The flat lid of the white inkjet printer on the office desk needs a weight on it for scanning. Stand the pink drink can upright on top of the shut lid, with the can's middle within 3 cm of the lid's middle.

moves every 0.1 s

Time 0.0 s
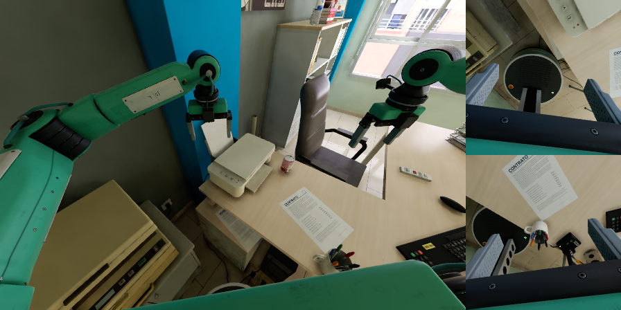C543 R607580345501600499599500513110e650520262 L482584359499600499599501512110e401553319

R499499498 L499499499
R500499499
R504501500501502500500
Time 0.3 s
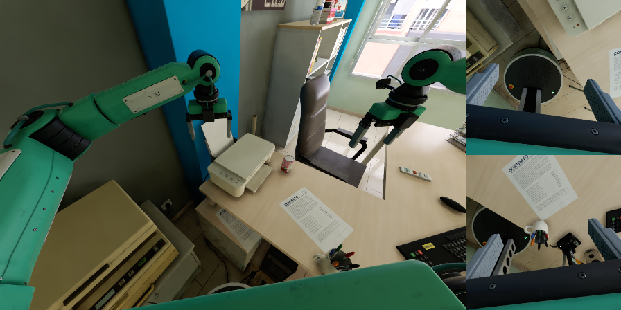C543 R607580345500600499599500513110e651521262 L482584359499600499599501512110e401553319

R510505502502504500500 L499499498
R517510505503507500500
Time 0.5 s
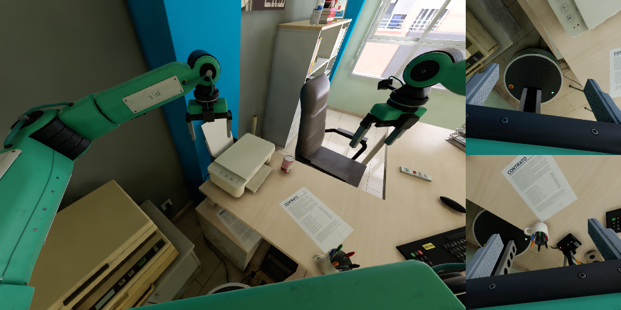C543 R609581345500600501599499510110e652522261 L482584359499600499599501512110e401553319

R524514507504510501500
R529520509505512501500
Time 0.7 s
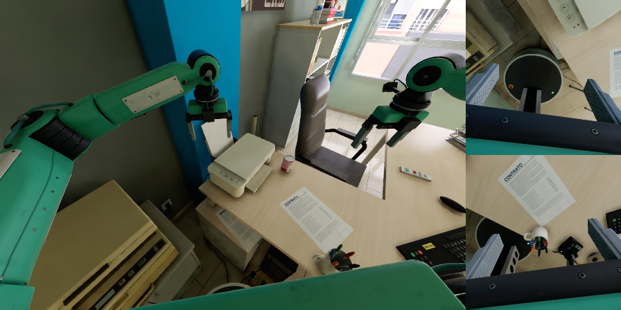C543 R614584347500600503600500503110e653526260 L482584359499600499599501512110e401553319

R533527510506513501500
R534535512506514500500e511540497
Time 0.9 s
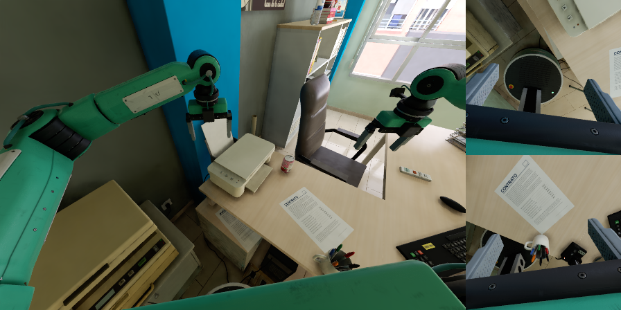C543 R621590350499600507600501494110e656533258 L482584359499600499599501512110e401553319

R533542513506516500500e510547499
R530549515506516500500e508552501
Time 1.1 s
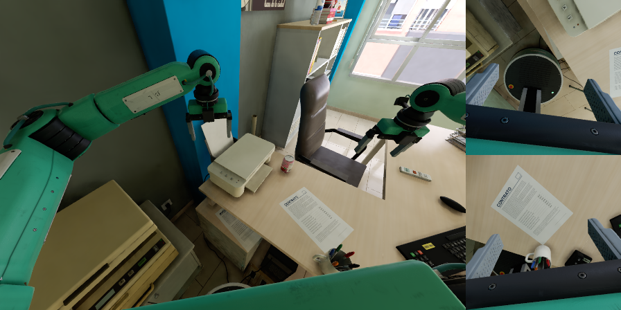C543 R628599353500599511598502483110e658543258 L482584359499600499599501512110e401553319

R523554517505515500500e504556507
R515560519505514500500e501560511
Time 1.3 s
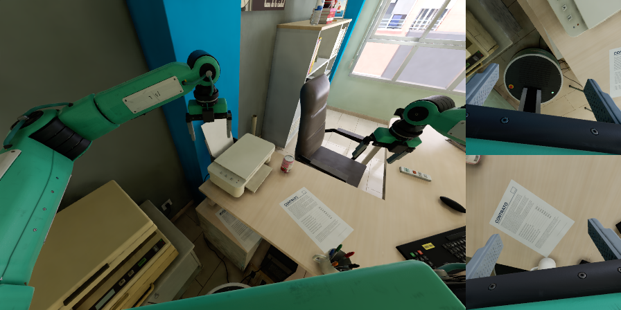C543 R633610357501599515596503473110e659554259 L482584359499600499599501512110e400553319

R506565521505513499500e496563515
R494564526505511498500e490564523
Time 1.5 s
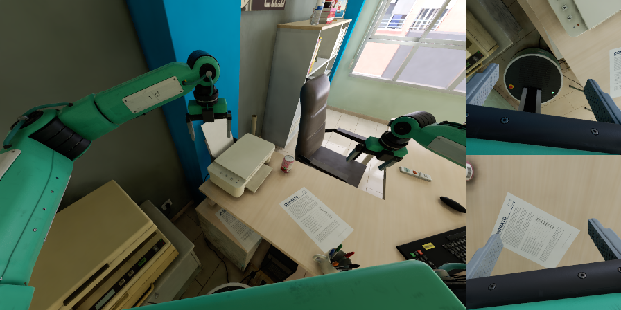C543 R635624361502598518593504464110e658565261 L482584359499600499599501512110e400553319

R482562531505508497500e484562530
R471558534505506497500e479555535
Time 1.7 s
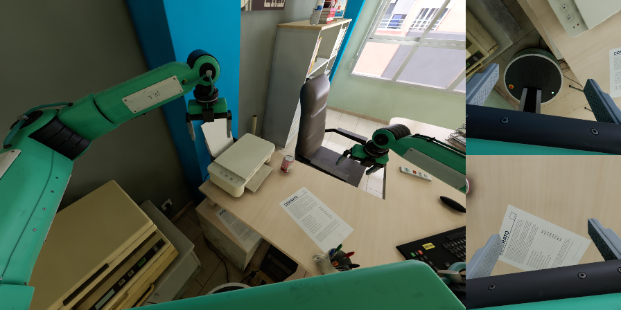C543 R632637368505598520591504458110e655578267 L482584359499600499599501512110e400553319

R462552537506503496500e475549537
R455543538507501495500e472542539
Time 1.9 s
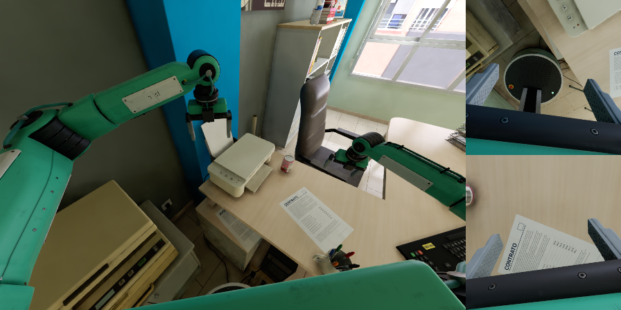C543 R625649375508597524590503456110e651588274 L482584359499600499599501512110e400553319

R449535538508500495500e469536540
R446527538508498495500e468529539
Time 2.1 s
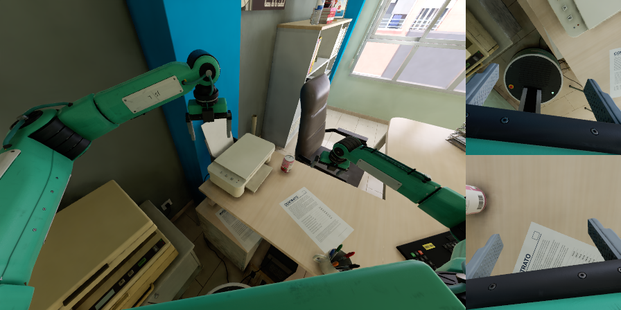C543 R615657383511595528590502456110e645595282 L482584359499600499599501512110e400553319

R446519536509497495500e468523538
R449512532509496495500e470517534
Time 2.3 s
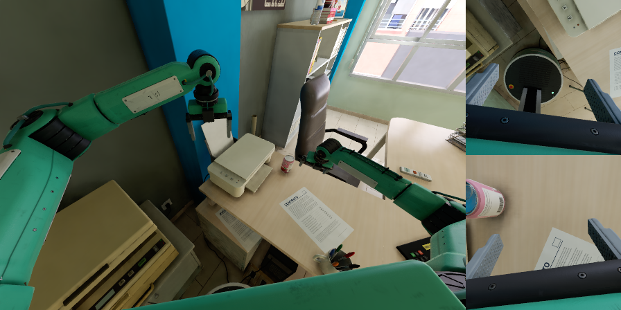C543 R604661391514593534591502458110e639600290 L482584359499600499599501512110e401553319

R453506528508496495500e472512530
R459502524507496496500e474509526
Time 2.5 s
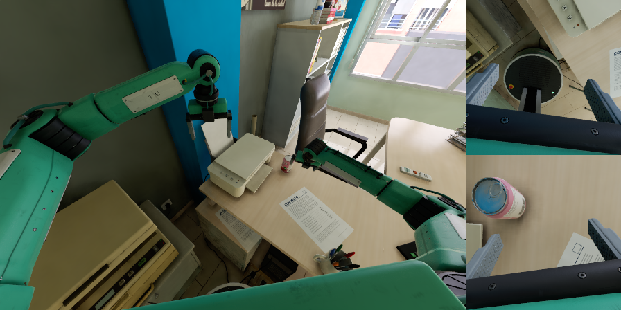C543 R597663396516591538592501460110e633602296 L482584359499600499599501512110e401552319

R466500518506496497500e479506521
R476499512505497498500e485504515
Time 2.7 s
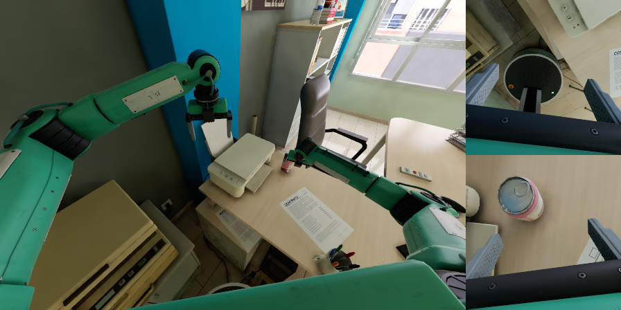C543 R587664402517588544593500463110e629604300 L482584359499600499599501512110e401553319

R485498507e490502510
hold
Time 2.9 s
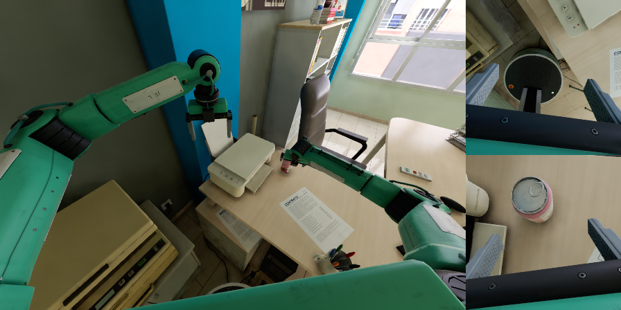C543 R584663404517587546594500465110e627604302 L482584359499600499599501512110e401553319

R498498499501500500500
hold
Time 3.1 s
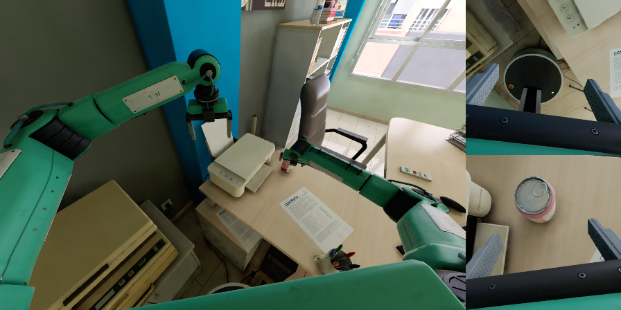C543 R583663404517587547594500465110e627604302 L482584359499600499599501512110e401553319

R499499499
hold
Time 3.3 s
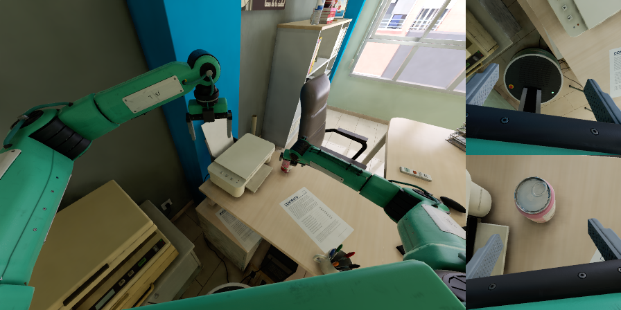C543 R583663404517587547594500465110e627604302 L482584359499600499599501512110e401553319

R500504505
R502512512
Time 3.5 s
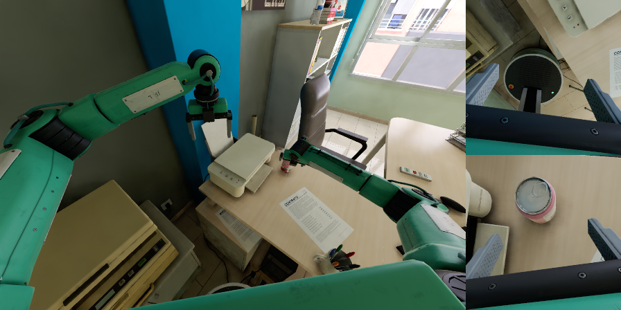C543 R583664405517587547594500465110e626604303 L482584359499600499599501512110e401553319

R504523521500500499500
R506531529
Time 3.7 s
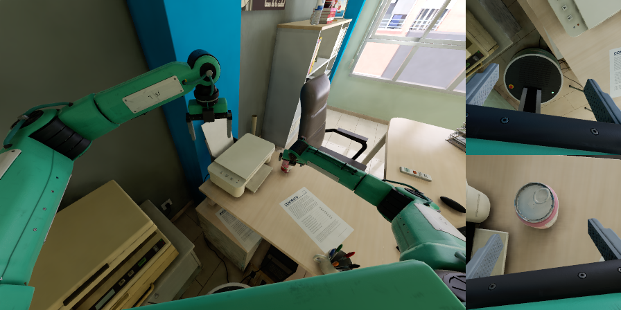C543 R584669409518587547594500465110e623606305 L482584359499600499599501512110e401553319

R507532530
R507528526
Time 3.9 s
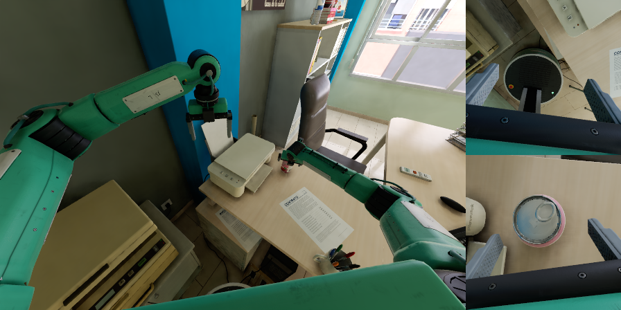C543 R586676416518587546594499465110e617609308 L482584359499600499599501512110e401553319

R505521519
R504514513
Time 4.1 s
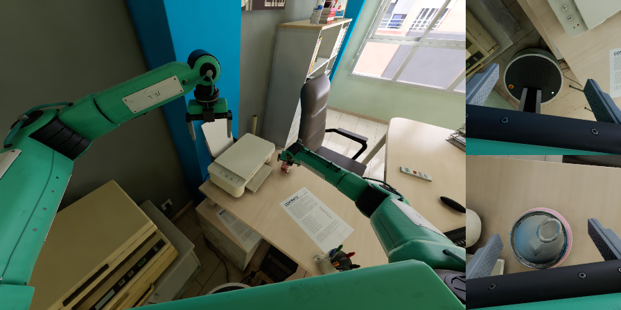C543 R587681420518587546594499465110e612610311 L482584359499600499599501512110e401553319

R502507506
hold
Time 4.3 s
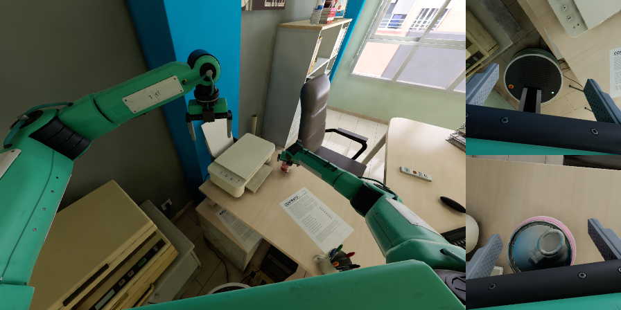C543 R588683422518587547594500465110e610611312 L482584359499600499599501512110e401552319

hold
R499498499500500500460
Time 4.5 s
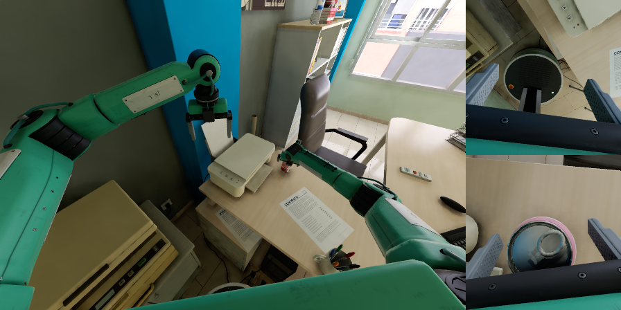C543 R588683422518587547594500465110e610611312 L482584359499600499599501512110e401553319

R499498499500500500460
R499498499500500500460
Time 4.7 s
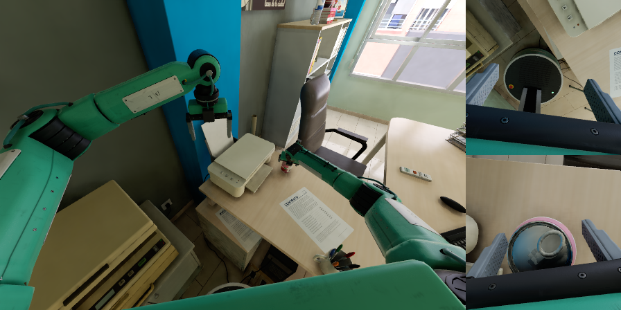C543 R588683422518587547594500465084e610611312 L482584359499600499599501512110e401553319

R500498499500500500460
R500498499500500500460
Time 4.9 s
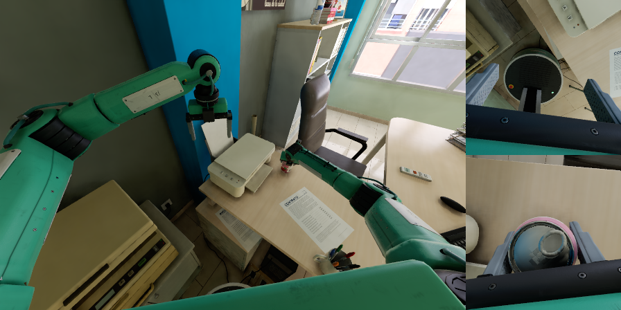C543 R588683422518587547594500465065e610611312 L482584359499600499599501512110e401553319

R500498499500500500490
R500498499500500500490
R499498499500500500490
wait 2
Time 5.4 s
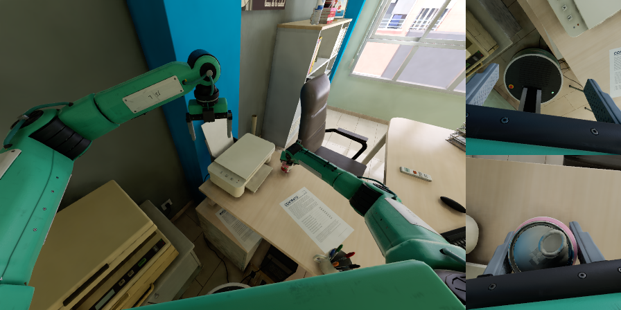C543 R588683422518587546594500465065e610611312 L482584359499600499599501512110e401553319

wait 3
R499498498
R499497498
R498497498
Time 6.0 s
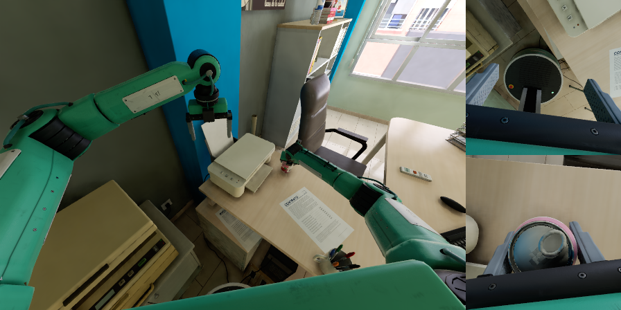C543 R588683422518587546594500465065e610611312 L482584359499600499599501512110e401552319

hold
hold
hold
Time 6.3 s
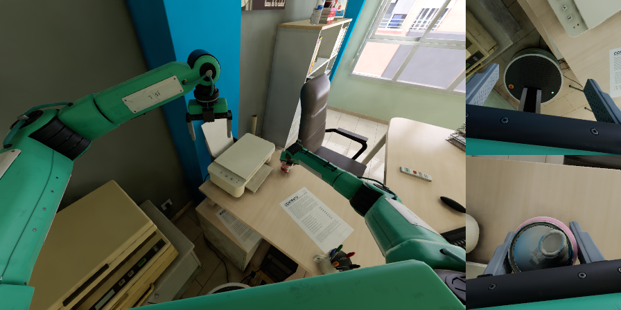C543 R588683422518587546594500465065e610611312 L482584359499600499599501512110e401552319

R499487498
R499477498
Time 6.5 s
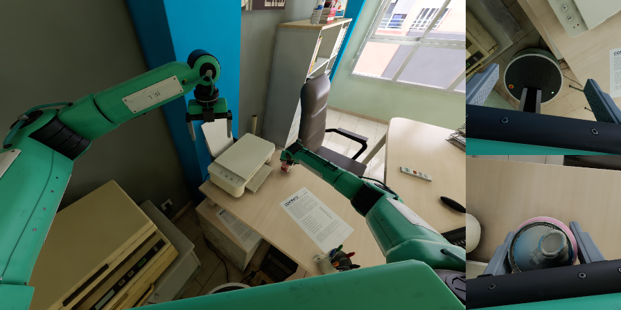C543 R588682422518587546594500465065e611611312 L482584359499600499599501512110e401552319

R498464499501498500500e510486502
R495455499501495499500e513482503
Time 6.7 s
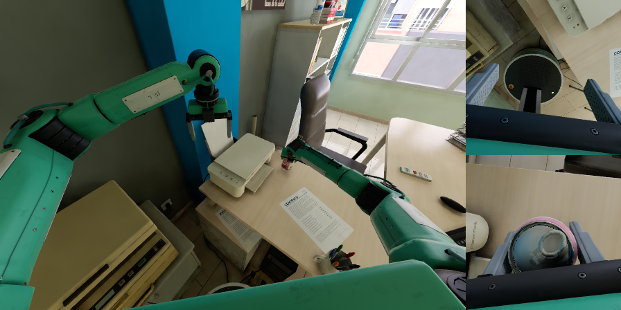C543 R587674422517586547594500467065e613608311 L482584359499600499599501512110e401553319

R491449499500491500500
R488451499500489500500
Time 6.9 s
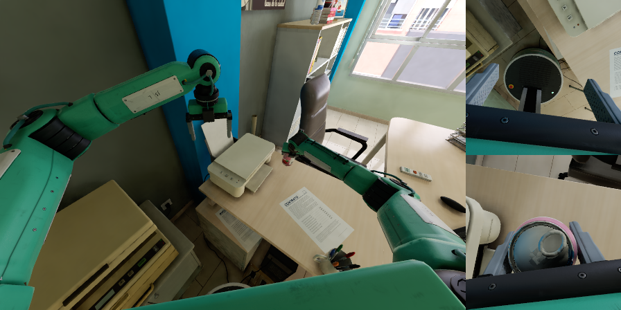C543 R585663422514587548596500474065e617604311 L482584359499600499599501512110e401552319

R485452500500488500500
R480456501500488500500
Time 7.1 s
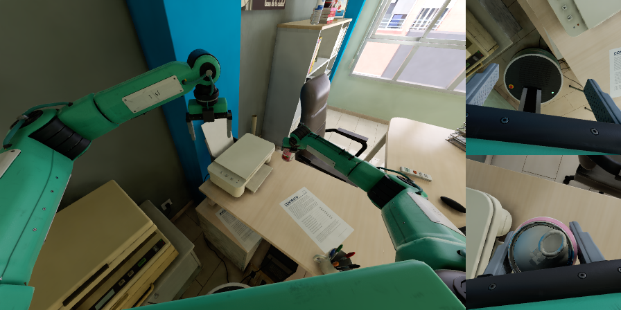C543 R582654422509587549598500482065e619601312 L482584359499600499599501512110e401552319

R481465501500491500500
R484475500500494500500
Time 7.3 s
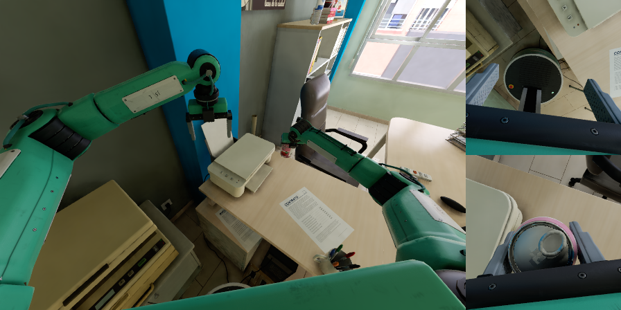C543 R579649423507587550599499487065e619598313 L482584359499600499599501512110e401552319

R491487499
R496493499
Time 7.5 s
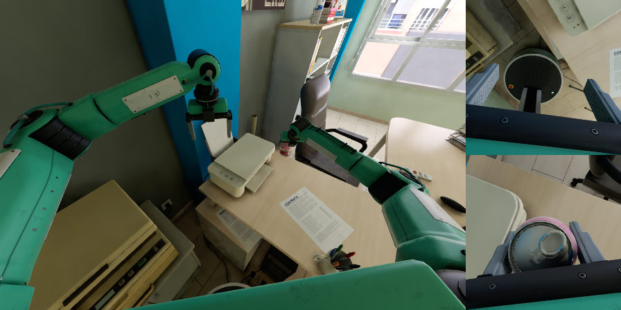C543 R577646423506587549599499489065e619598313 L482584359499600499599501512110e401552319

hold
hold
R492491499500499500500
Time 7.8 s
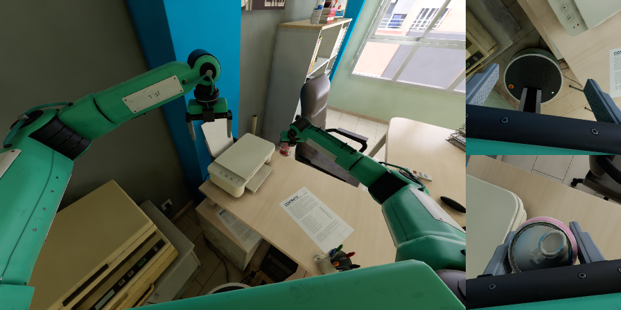C543 R577646423506587550599500489065e619598313 L482584359499600499599501512110e401552319

R483484499500497500500
R471477501500494500500e489492512
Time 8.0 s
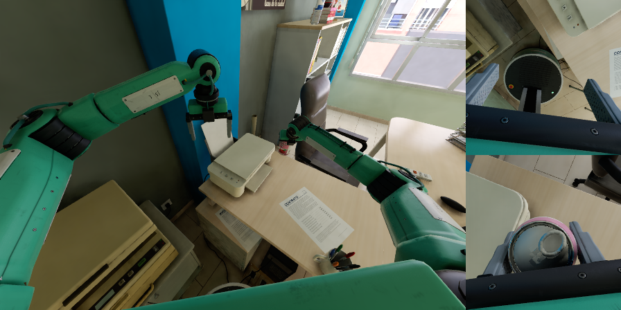C543 R574643423505587550600500491065e618597315 L482584359499600499599501512110e401552319

R461475501500491500500e484492515
R452476502500489500500e478494518
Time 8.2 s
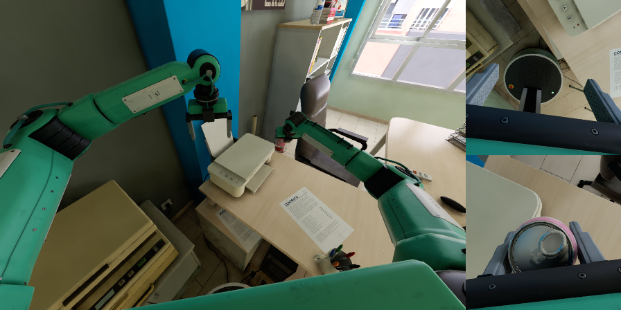C543 R566639424502587550600500497065e615595317 L482584359499600499599501512110e401552319

R448482502500488500500e474497518
R445488503500487500500e471499518
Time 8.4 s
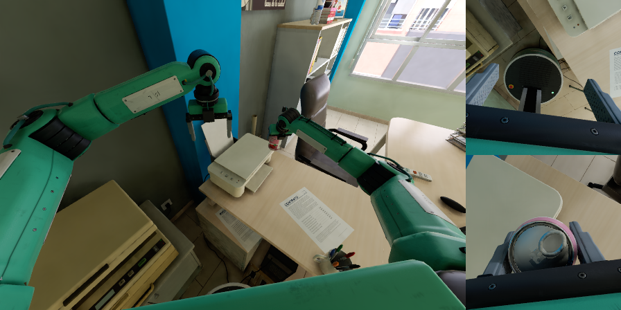C543 R559636424499587550600500504065e611595321 L482584359499600499599501512110e401553319

R444494503500486500500e469500517
R444501502500487500500e467502516
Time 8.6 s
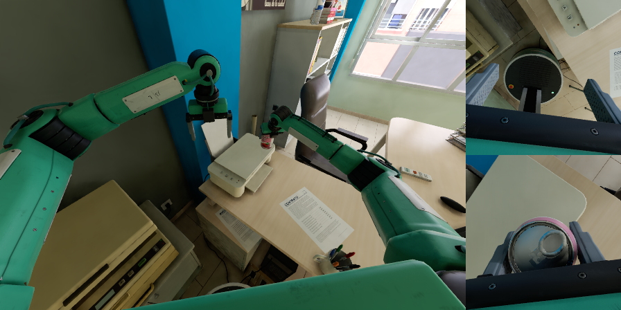C543 R544634426492587549599500516065e605594324 L482584359499600499599501512110e401553319

R446507501501488500500e466504514
R451514501501490501500
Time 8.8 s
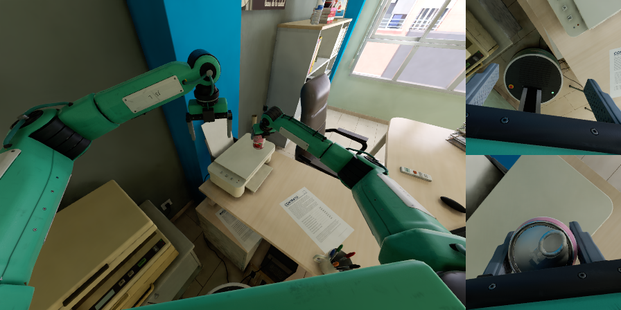C543 R533636426488587548597499525065e598595327 L482584359499600499599501512110e401552319

R459521501500492501500
R472523500
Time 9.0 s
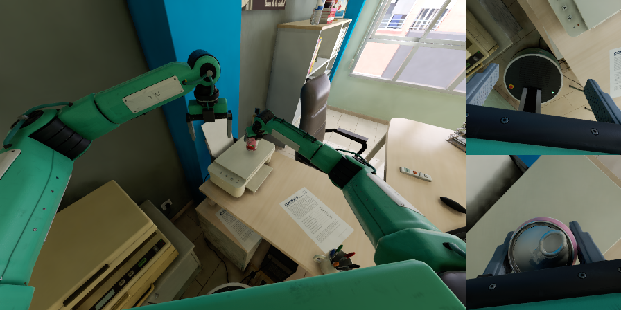C543 R526639427485587548596500529065e592597329 L482584359499600499599501512110e401553319

R485520499
R494514498
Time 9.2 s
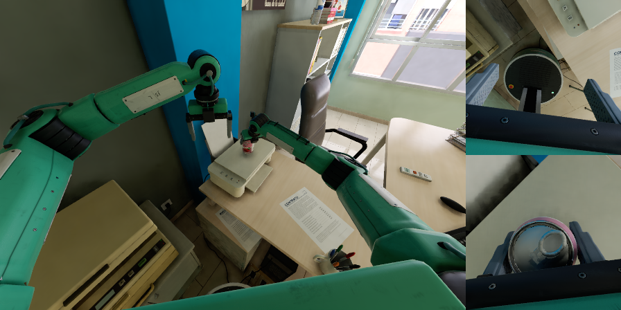C543 R521646427484587547595500532065e589599329 L482584359499600499599501512110e401553319

R498510498
R499504498
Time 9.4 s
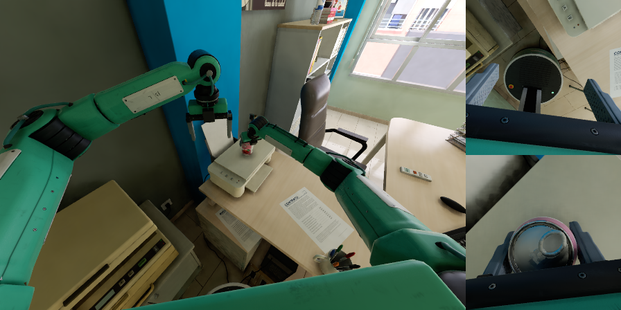C543 R520648427484587547595500531065e588601329 L482584359499600499599501512110e401553319

hold
hold
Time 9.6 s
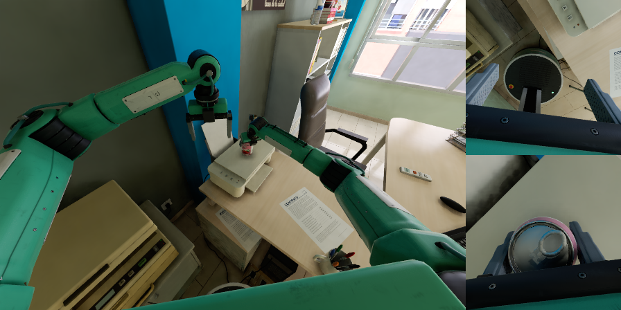C543 R520648427484587548595500532065e588601329 L482584359499600499599501512110e401553319

hold
R500501499500500500540
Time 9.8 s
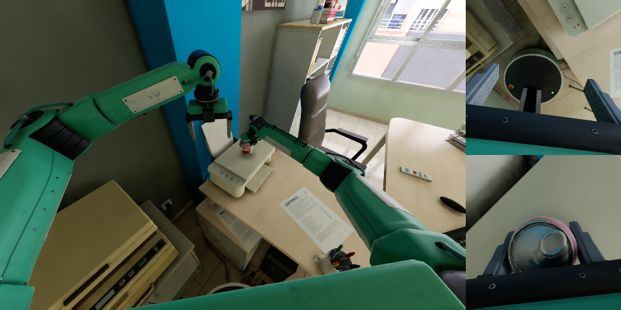C543 R520648427484587547595500532065e588601329 L482584359499600499599501512110e401553319

R500501499500500500540
R500501499500500500540
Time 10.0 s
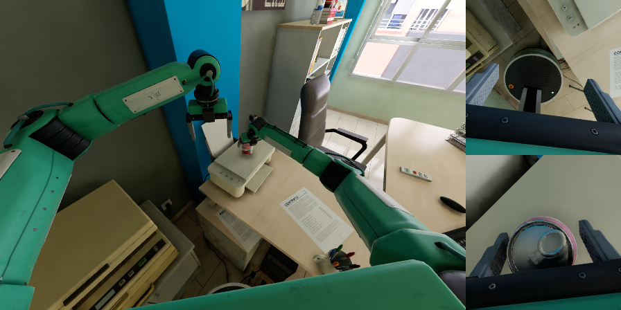C543 R520649427485587547595500532099e588601329 L482584359499600499599501512110e401553319

R500499499500500500521
hold
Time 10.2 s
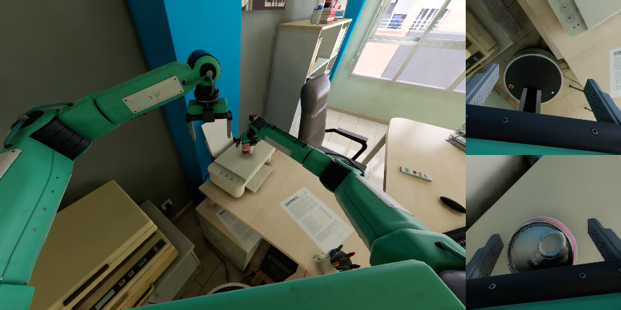C543 R520649427485587547595500532110e588601329 L482584359499600499599501512110e401553319

hold
R501493495
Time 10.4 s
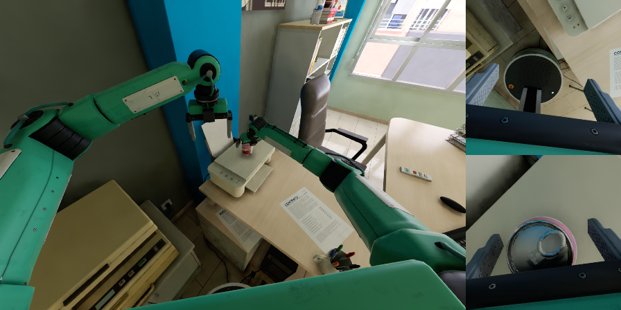C543 R520649427485587547595500532110e588601329 L482584359499600499599501512110e401553319

R502483490
R505471483
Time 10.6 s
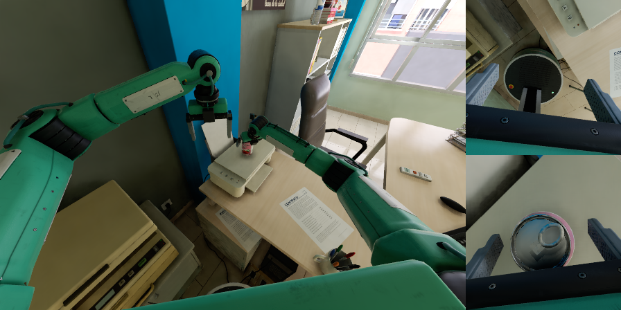C543 R521645425485587547595500532110e590600328 L482584359499600499599501512110e401553319

R508460476e523488497
R510455471e526484497
